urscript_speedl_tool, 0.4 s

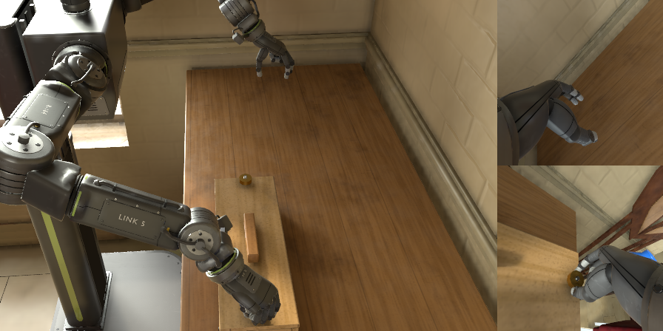R 15 782 568, 0 100 1, 92 0 -38, 12, tips 7 23 104, 18 57 105, 6 38 58, -8 35 52, -18 34 46. L 65 701 1288, 0 100 0, -100 0 5, 60, tips 12 -3 104, 20 -75 106, 6 -76 105, -8 -34 55, -18 -33 50. Base. Camera 893, 0 62 78, 100 0 0

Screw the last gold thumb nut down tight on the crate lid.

speedl(in_tool([0.000, 0.000, 0.000, 0.00, 0.00, 0.00]), a=5) # right
rq_move(213) # right
set_thumb([0.002, -0.032, 0.007]) # right
set_index([-0.008, 0.033, 0.007]) # right
set_middle([0.000, 0.000, 0.000]) # right
set_ring([0.000, 0.000, 0.000]) # right
set_little([0.000, 0.000, 0.000]) # right
speedl(in_tool([0.000, 0.000, 0.000, 0.00, 0.00, 0.00]), a=5) # left
rq_move(65) # left
set_thumb([0.000, 0.000, 0.000]) # left
set_index([0.000, 0.000, 0.000]) # left
set_middle([0.000, 0.000, 0.000]) # left
set_ring([0.000, 0.000, 0.000]) # left
set_little([0.000, 0.000, 0.000]) # left
set_base([0.000, 0.000, 0.000])
